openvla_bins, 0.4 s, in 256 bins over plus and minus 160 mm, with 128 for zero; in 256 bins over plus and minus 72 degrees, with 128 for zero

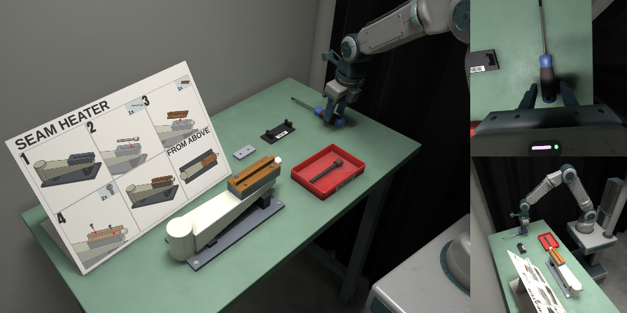R 285 -124 1200, -10 66 75, 78 -42 47, 46. Camera 730, -1 -76 -66

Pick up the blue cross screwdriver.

128 137 135 128 128 128 106
